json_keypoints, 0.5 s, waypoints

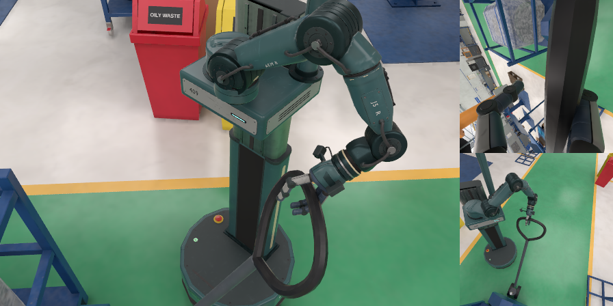R 253 344 1204, 60 -45 -66, -45 49 -74, 36, tips 0 -25 122, 10 26 123, -10 25 123. Camera 709 578 1876, -52 -45 -73, -67 75 1
{"arm": {"points": [180.9, 397.4, 1283.1, 265.8, 330.0, 1224.5, 240.6, 357.5, 1182.9], "thumb": [0.0, -24.6, 122.1], "index": [9.7, 26.0, 123.3], "middle": [-9.7, 25.3, 123.2]}}

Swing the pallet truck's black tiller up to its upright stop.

{"arm": {"points": [187.1, 388.5, 1285.7, 272.0, 321.5, 1226.7, 246.3, 349.5, 1184.9], "thumb": [0.0, -26.6, 122.1], "index": [9.7, 23.4, 122.6], "middle": [-9.7, 23.9, 123.1]}}
